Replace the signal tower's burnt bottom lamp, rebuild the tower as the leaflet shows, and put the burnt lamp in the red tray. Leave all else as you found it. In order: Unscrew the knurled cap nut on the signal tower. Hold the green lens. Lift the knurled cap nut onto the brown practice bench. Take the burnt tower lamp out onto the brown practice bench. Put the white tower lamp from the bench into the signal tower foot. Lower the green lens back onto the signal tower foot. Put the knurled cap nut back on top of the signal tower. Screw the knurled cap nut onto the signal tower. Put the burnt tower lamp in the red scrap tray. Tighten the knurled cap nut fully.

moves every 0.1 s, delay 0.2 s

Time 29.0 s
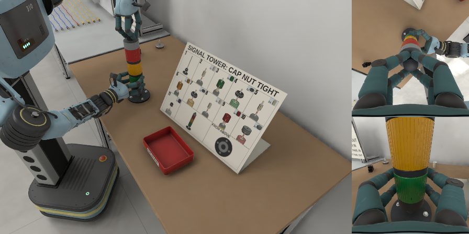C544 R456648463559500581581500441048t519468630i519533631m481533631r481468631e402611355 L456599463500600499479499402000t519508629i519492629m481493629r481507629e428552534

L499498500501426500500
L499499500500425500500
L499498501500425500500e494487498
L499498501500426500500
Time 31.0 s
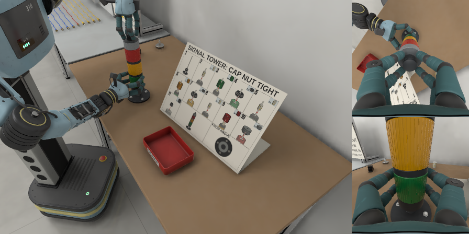C544 R456648463559500581581500441048t519468630i519533631m481533631r481468631e402611355 L456598463500600500537500593020t518518631i519482631m481481631r481519631e421538531

L499500500500574500500
L499500500500574500500
L499499500500574500500
L498500500500574500500
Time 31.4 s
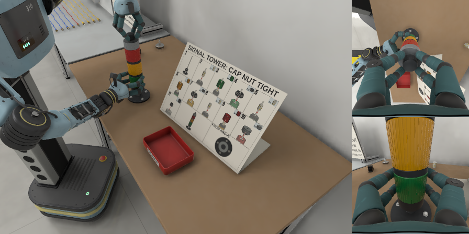C544 R456648463559500581581500441048t519468630i519533631m481533631r481468631e402611355 L456599463500600500589500545019t518517631i519482631m481482631r481517631e423541532

L498499500500574500500e505511502
L498500500499574500500
L499499500499574499500
L499500500499574499500
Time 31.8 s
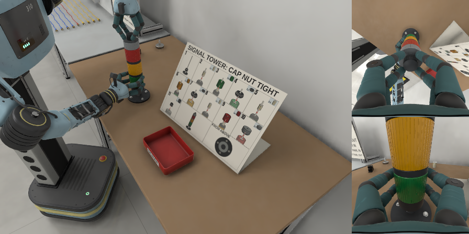C544 R456648463559500581581500441048t519468630i519533631m481533631r481468631e402611355 L456599463499600500589501455019t518517631i519483631m481483631r481517631e426547533

L499499500500574499500e505510500
L499500500500574500500
L499499500500574500500
L499500500500574500500
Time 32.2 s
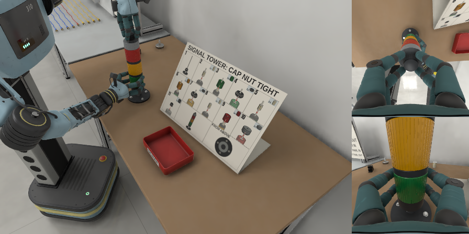C544 R456648463559500581581500441048t519468630i519533631m481533631r481468631e402611355 L456599463500600500537500407019t518517631i519483631m481483631r481517631e427550534

L499500500500574500500e504509500
L498500500500574500500
L498499500500574500500
L498499500500574500500
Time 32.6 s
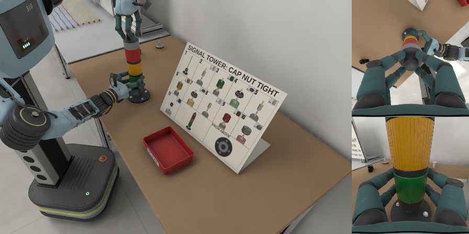C544 R456648463559500581581500441048t519468630i519533631m481533631r481468631e402611355 L456599463500600500457500410019t518517631i519483631m481483631r481517631e428553534

L499500500499574500500e503509499
L499500500499574500500
L499500500500574500500
L499499500500574500500
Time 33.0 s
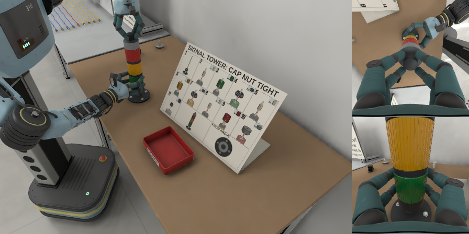C544 R456648463559500581581500441048t519468630i519533631m481533631r481468631e402611355 L456599463500600500402500481019t518517631i519483631m481483631r481517631e429556534

L499499500500574500500t500495500i500505500m500506500r500495500e503507498
L499500500500574500500
L498500500500562500500t500495500i500505500r500495500
L498500500500540500500t500498500m500502500r500498500
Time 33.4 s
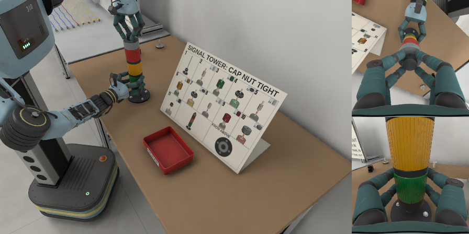C544 R456648463559500581581500441048t519468630i519533631m481533631r481468631e402611355 L456598463500600500414500551017t518516631i519483631m481483631r481516631e430559534

Lt500497498i500506497m500506497r500494497
Lt500493497i500512495m500511495r500489495
Lt500491496i500516493m500515493r500485493
Lt500493497i500513494m500512494r500490495
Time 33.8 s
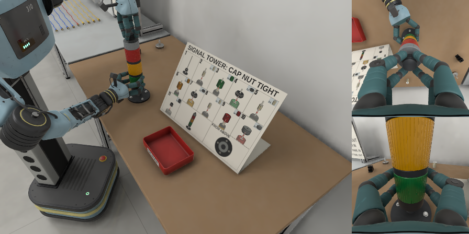C544 R456648463559500581581500441048t519468630i519533631m481533631r481468631e402611355 L456599463500600500453500588009t518512631i519487631m481489631r481511631e431560534

L498498500500496500500t500497499i500508497m500507497r500495498
L498498500500477500500t500496498i500510496m500508496r500494497
L498498500500455500500t500495498i500511495m500509496r500492496
L498498500500437500500t500493497i500512495m500511495r500490496e498492500
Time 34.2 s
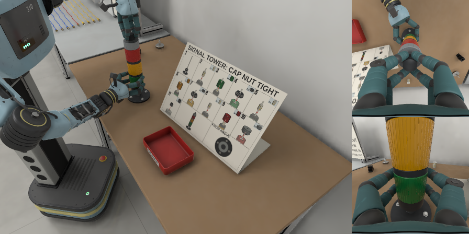C544 R456648463559500581581500441048t519468630i519533631m481533631r481468631e402611355 L456599463500600500453500588004t519509630i519489630m481492630r481507629e431560533

L498498500500429500500
L498498500500427500500r500491496
L499498500500426500500
L499498500500426499500e497490500
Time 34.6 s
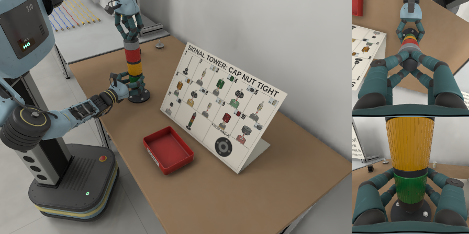C544 R456648463559500581581500441048t519468630i519533631m481533631r481468631e402611355 L456599463499600500408500539003t519509630i519490630m481492630r481507629e430558534

L499498500501426500500
L499498500501426500500
L499498500500425500500
L499498500500425499500e496489499
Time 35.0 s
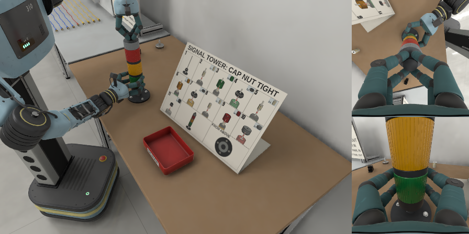C544 R456648463559500581581500441048t519468630i519533631m481533631r481468631e402611355 L456599463500600500409500459003t519509630i519490630m481492629r481507629e429555534

L499498501500425499500
L499498501500426500500
L499498501500426500500
L499498501500426500500e496488498
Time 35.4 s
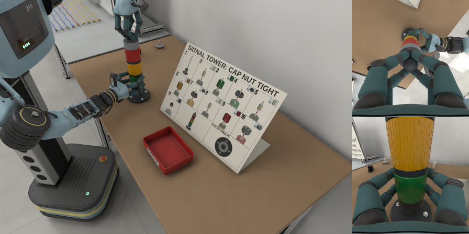C544 R456648463559500581581500441048t519468630i519533631m481533631r481468631e402611355 L456599463500600500459500409003t519509630i519490630m481492629r481507629e428553534

L499498501500426500500
L499498501501426500500
L499498501500426500500t499492497i501512495m501511496r501488495
L499498501501426500500e495487496
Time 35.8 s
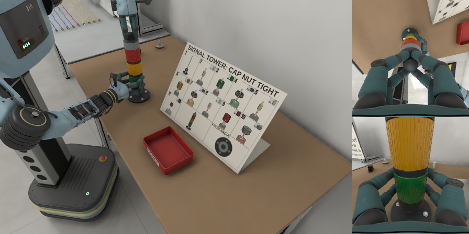C544 R456648463559500581581500441048t519468630i519533631m481533631r481468631e402611355 L456599463500600499540499408003t519509630i519491630m481493629r481508629e427549534

L499498501500426500500
L499498501500426500500
L499498501500425500500
L498499502500425500500i501512494m501511494r501489494e493486496
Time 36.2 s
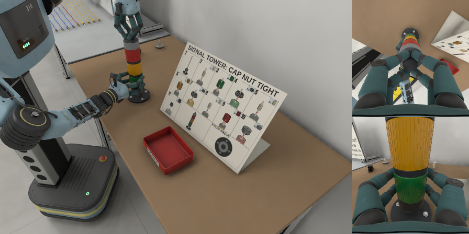C544 R456648463559500581581500441048t519468630i519533631m481533631r481468631e402611355 L456599463500600500594500467003t519509630i519491630m481493630r481507630e425546533

L498499501500426501500
L498499501500426500500
L498498501500426501500t500494498i501509496m501509496r501491496
L498498501500426500500t500498499i500503499m500503499r500497499e492485493
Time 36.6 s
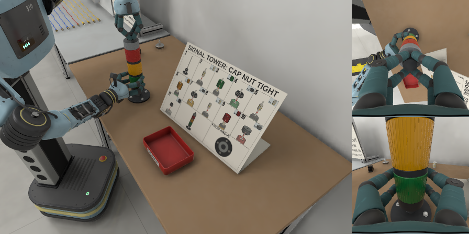C544 R456648463559500581581500441048t519468630i519533631m481533631r481468631e402611355 L456599463500600499583500556002t519509630i519491630m481493630r481507629e422540532

L498498501500430500500t500501500i500499500m500499500r500501500
L498498501500449500500t500503500i500497500m500497500r500503500
L498499501500475500500t500505500i500495500m500495500r500505500
L498499500500512500500t500516501i500484500m500483500r500518501
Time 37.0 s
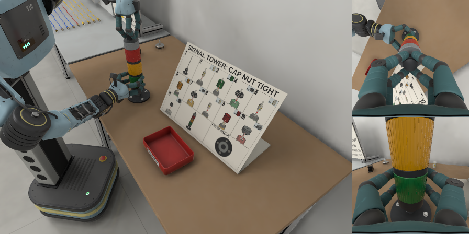C544 R456648463559500581581500441048t519468630i519533631m481533631r481468631e402611355 L456598463500600500526500597005t519510630i519489631m481491631r481508630e420537531

L498499500500542500500t500516501i500482500m500481500r500521501
L498499500500562500500t500511501i500486500m500483500r500516501
L499500500500571500500t500503500i500495500m500494500r500506500e509514503
L499500500500573500500i500501500m500501500
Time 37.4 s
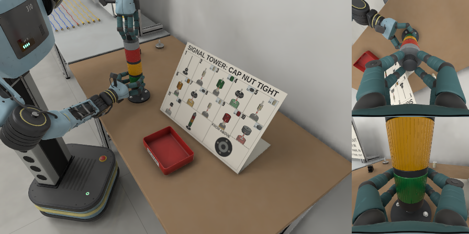C544 R456648463559500581581500441048t519468630i519533631m481533631r481468631e402611355 L456598463500600500528500596034t519525631i519475631m481476631r481524631e421538531

L499500500500574500500m500503500
L499500500500574500500r500499500
L499500500500574500500
L499500500500574499500e506511501
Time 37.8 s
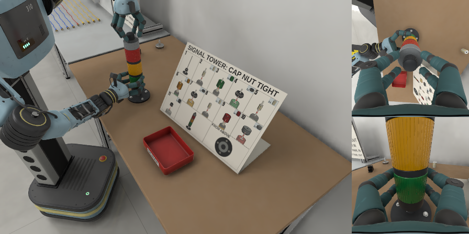C544 R456648463559500581581500441048t519468630i519533631m481533631r481468631e402611355 L456598463500600500589501545037t519526631i519473631m481474631r481527631e423542533

L498499500500574499500
L498499500500574499500
L498499500500574500500
Rt500532489i500450472 L499500500500574500500
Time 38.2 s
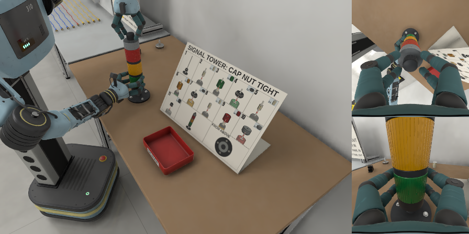C544 R456648463559500581581500441048t519468630i519533631m481533631r481468631e402611355 L456598463500600500594500465036t519526631i519474631m481474631r481526631e425546533

L499500500500574500500e505510500
L499500500500574500500
L498499500500574500500
L498499500500574500500
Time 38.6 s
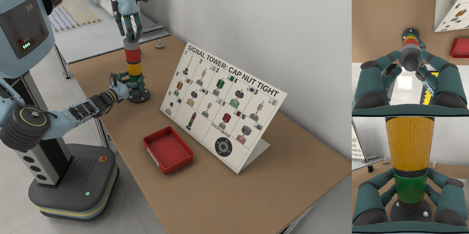C544 R456648463559500581581500441048t519468630i519533631m481533631r481468631e402611355 L456598463500600500547500412036t519526631i519474631m481474631r481526631e427549534

L499499500500574500500
L499500500499574500500e504510500
L499500500499574500500
L499500500499574500500
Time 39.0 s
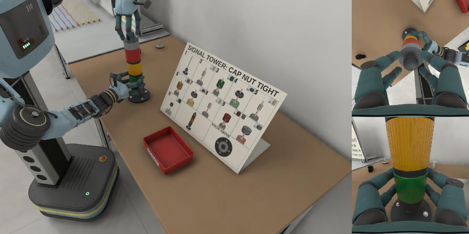C544 R456648463559500581581500441048t519468630i519533631m481533631r481468631e402611355 L456598463500600500457500410036t519526631i519474631m481474631r481526631e429554534

L498500500500574500500
L499500500500574500500e503507499
L499500500500574500500
L499499500500574500500
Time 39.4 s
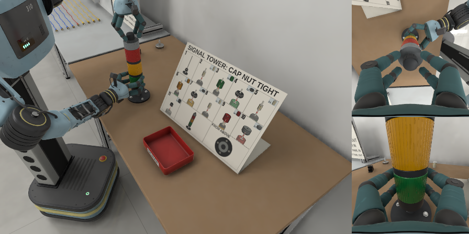C544 R456648463559500581581500441048t519468630i519533631m481533631r481468631e402611355 L456598463500600500408500461036t519526631i519474631m481474631r481526631e429556534

L499499500500574500500
L499499500500574500500
L499499499500570500500e503508498
L498500500500551500500
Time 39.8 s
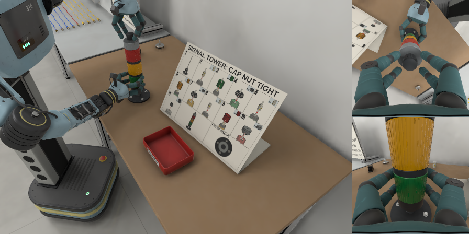C544 R456648463559500581581500441048t519468630i519533631m481533631r481468631e402611355 L456598463500600500409500542036t519526631i519474631m481474631r481526631e430558534

L498500500500529500500
hold
hold
hold
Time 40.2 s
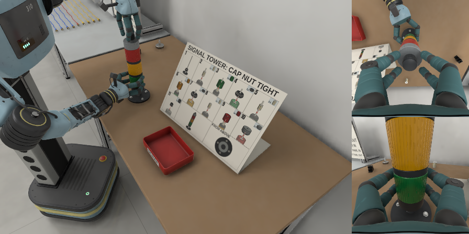C544 R456648463559500581581500441048t519468630i519533631m481533631r481468631e402611355 L456598463500600500452500587036t519526631i519474631m481474631r481526631e431560533

hold
L503499502
L507499504
L511499506
L511500506
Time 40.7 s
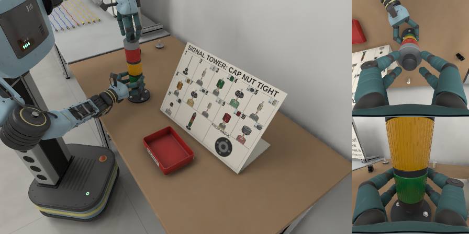C544 R456648463559500581581500441048t519468630i519533631m481533631r481468631e402611355 L456598463500600500454500589036t519526631i519474631m481474631r481526631e431560533

L507500505
Lt500494500i500505500m500506500r500495500
Lt500488500i500511500m500512500r500488500
L499499500i500511500
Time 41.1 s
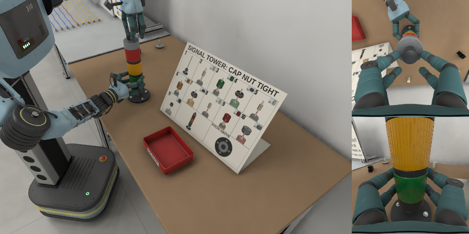C544 R456648463559500581581500441048t519468630i519533631m481533631r481468631e402611355 L460598465499600500454500589036t519526631i519474631m481474631r481526631e431561534

Lt500499499i500503499m500503499r500497499
Lt500497497i500509496m500505497r500495497
Lt500492496i500516494m500509495r500491495
L498499501500496500500
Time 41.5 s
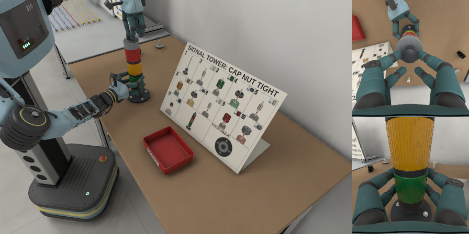C544 R456648463559500581581500441048t519468630i519533631m481533631r481468631e402611355 L460598465500600500454500589026t519520631i519478631m481484630r481517630e431561534

L496499503500479500500t500489497i500517495m500510497r500490497
L494498506500458500500e496495506
L492498507500441500500m500503499r500497499e494492508
L490498506500434500500i500517494
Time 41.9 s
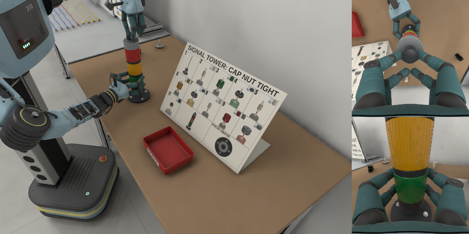C544 R456648463559500581581500441048t519468630i519533631m481533631r481468631e402611355 L460598466500600500444500583024t519519630i519479631m481493626r481508626e431561534

L489498504500432500500
L488498503500431500500
L488498501500431500500
L488498499500430500500e496490502
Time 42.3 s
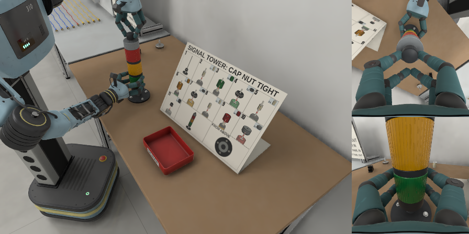C544 R456648463559500581581500441048t519468630i519533631m481533631r481468631e402611355 L456598468500600500401500516024t519519631i519479631m481493626r481507626e428558537

L489498497500430500500e496489500
L490498495500430500500e497488498
L491498493500431500500e498489496
L492497492500431500500e499489494
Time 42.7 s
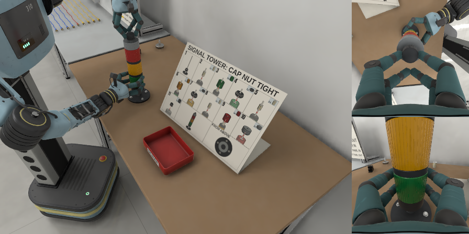C544 R456648463559500581581500441048t519468630i519533631m481533631r481468631e402611355 L453598467500600500418500442024t519520631i519480631m481493626r481507626e427555538

L494497491500431500500e500489491
L496497490500431500500e499488491
L498497490500430500500
L500497490500430499500
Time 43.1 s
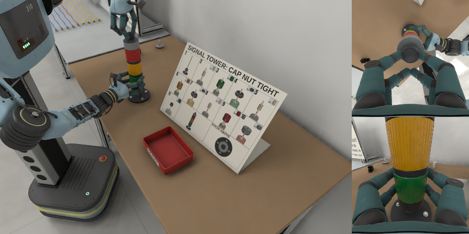C544 R456648463559500581581500441048t519468630i519533631m481533631r481468631e402611355 L451598464500600500472500404024t519520631i519480631m481493626r481507626e427552536

L502497490500430499500
L504498491500431499500
L506499492500431500500e499487489
L507499494500431500500
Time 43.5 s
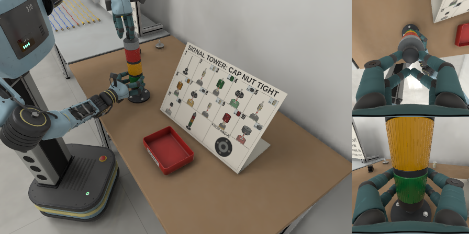C544 R456648463559500581581500441048t519468630i519533631m481533631r481468631e402611355 L452597461500600500547500412024t519520631i519480631m481493626r481507626e427549533

L508498495500431500500
L508498497500434500500
L506498498500452500500
hold
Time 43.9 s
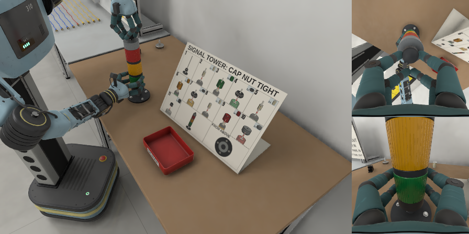C544 R456648463559500581581500441048t519468630i519533631m481533631r481468631e402611355 L454597459500600500595500470024t519520631i519480631m481493626r481507626e426545530

hold
hold
hold
hold
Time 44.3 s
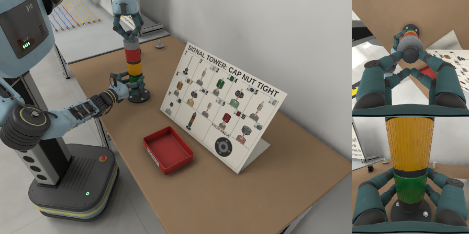C544 R456648463559500581581500441048t519468630i519533631m481533631r481468631e402611355 L456597458500600500600500502024t519520631i519480631m481493626r481507626e426543529

L499491500
L499484503500499500500
L500480515500495500500
L502483531500490500500
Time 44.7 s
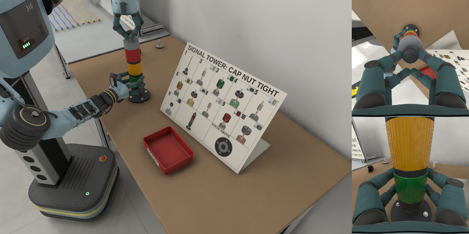C544 R456648463559500581581500441048t519468630i519533631m481533631r481468631e402611355 L456596458500600500600500502024t519520631i519480631m481493626r481507626e426543529

L505491549500484500500e483501534
L507499562501479500500
L508505570501477500500
L508509572501476500500
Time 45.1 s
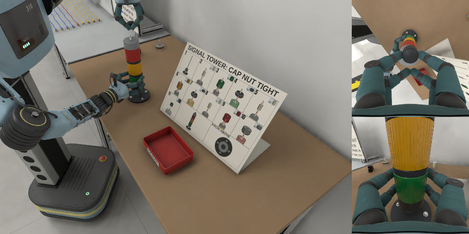C544 R456648463559500581581500441048t519468630i519533631m481533631r481468631e402611355 L458591471500600499599500516024t519520631i519480631m481493626r481507626e421543538

R499495500 L508514569501475500500
R499489500 L507520563501475500500
R499480500 L506528553501474500500
R499471500 L504537543501474500500
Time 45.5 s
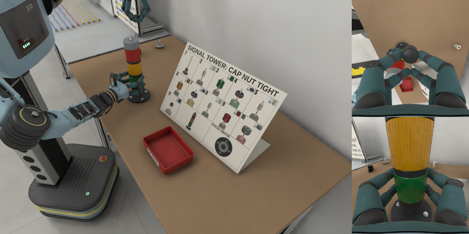C544 R456648463559500581581500441048t519468630i519533631m481533631r481468631e402611355 L461594491500600499592500539024t519520631i519480631m481493626r481507626e415547550

R499459500e503483490 L502546531501474500500e490520516
R499449500e505477488 L501554521501474500500e494517511
R499442500e507471488 L500561511501475500500
R499440500e508467489 L499566504501475500500
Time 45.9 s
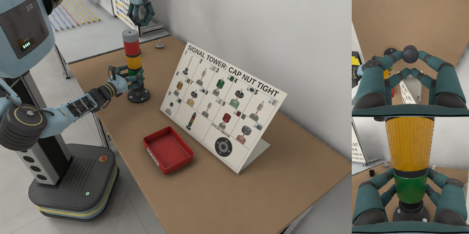C544 R456639463559500581581500441048t519468630i519533631m481533631r481468631e402608353 L463607505500600499577501564024t519520631i519480631m481493626r481507626e409555559

R499439500 L498569500500475500500e508522501
R498438500 L498571499500474500500e510524499
R498438499 L498571499500474499500e511526498
R498438500 L498571500500474499500e512528496
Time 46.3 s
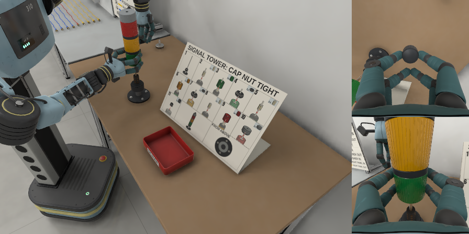C544 R456620463559500581581500441048t519468630i519533631m481533631r481468631e404598349 L463628507499600500556500583024t519520631i519480631m481493626r481507626e409560560

R498438500 L498569499500475499500
R499439498500501499500 L498565499500477499500
R504445490500502499500 L498554499500482499500
R510453479500505499500 L498541499500487499500
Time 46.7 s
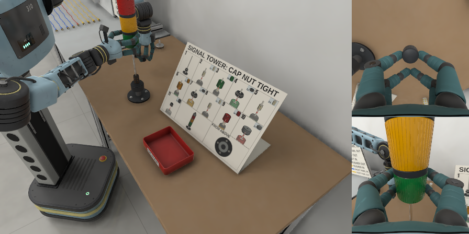C544 R456600463559500581581501441048t518468630i519533631m481533631r481468631e406584347 L463651507499600500530500595024t519520631i519480631m481493626r481507626e413569559

R518469464500508500500 L498529499
R524483453500511500500 L498521499
R529493446501513500500 L499513499
R531497443501513499500 L499508499
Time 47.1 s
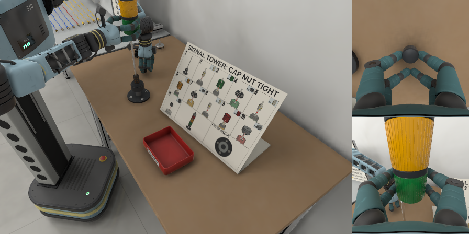C544 R460587456564501577577500436048t518468630i519533631m481533631r481468631e403571343 L463665507499600500516500599024t519520631i519480631m481493626r481507626e417574557

R531498443500513499500
R531499443500514500500
R530499443500514500500
R530499444500514500500
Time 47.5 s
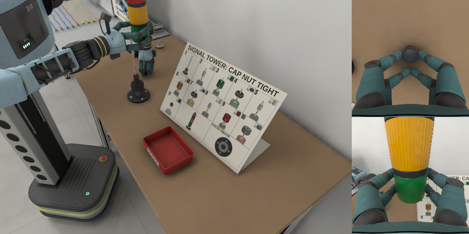C544 R472586435575500566566500425048t518468630i519533631m481533631r481468631e393572334 L463668507500600500516500599024t519520631i519480631m481493626r481507626e418575556

R529499447500513500500
R526499452500512500500
R520499463500509500500
R513499474500506500500
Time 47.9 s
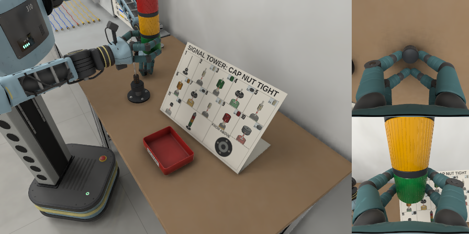C544 R481586420583500556556500417048t518468630i519533631m481533631r481468631e388573331 L463668507500600500516500599024t519520631i519480631m481493626r481507626e418575556

R506499486500504500500
hold
R500498498
hold
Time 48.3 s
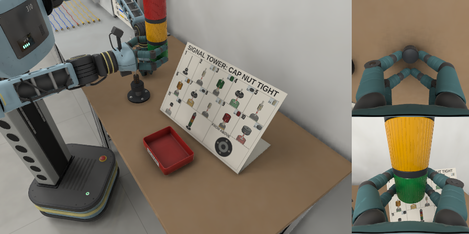C544 R485586411587500550550500413048t518468630i519533631m481533631r481468631e385573329 L463668506500600500516500599024t519520631i519480631m481493626r481507626e418575556

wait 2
Lt500495499i500508498m500501500r500499500
Lt500499500i500499500m500501500r500501500
Lt500502500i500498500m500498500r500502500
Lt500504500i500496500m500496500r500504500
Lt500507500i500494500m500488502r500510502
Lm500486503r500513503
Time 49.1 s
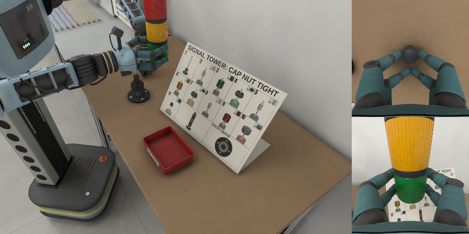C544 R486586411587500549549500413048t518468630i519533631m481533631r481468631e385573329 L463668506500600500516500599029t519522631i519477631m481492627r481509626e418575556

Lt500502500i500498500m500487504r500513504
L499499500m500490503r500510503
L499495500i500501500
L499488500i500501500m500496501r500504501
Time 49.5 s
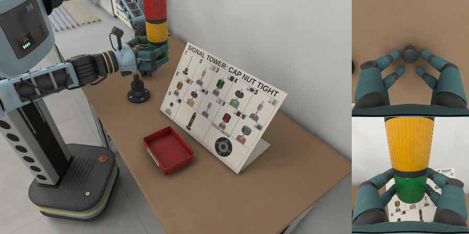C544 R486586411587500549549500413048t518468630i519533631m481533631r481468631e385573329 L463668506500600500516500599038t519527631i519473631m481479630r481521630e418575556

L498476498499501498500t499498500i500503500m500503500r500498500
L497463494497504496500t499494498i500509498m500509498r500491498
L494458489495508493500t500497499i500504499m500504499r500497499
L491463483494512491500t500500501i500501500m500498500r500501500
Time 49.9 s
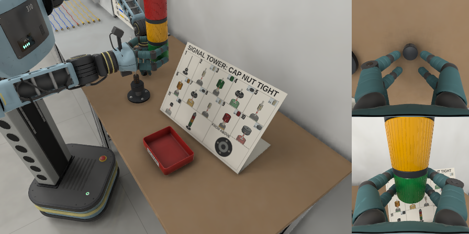C544 R486586411587500549549500413048t518468630i519533631m481533631r481468631e385573329 L463664506501600500516500599035t519525631i519474631m481476631r481524631e417574557

L489473479492515489500t500502501i500497501m500495501
L489481477492517488500
L489484476491518487500r500502501
L489485476491518486500
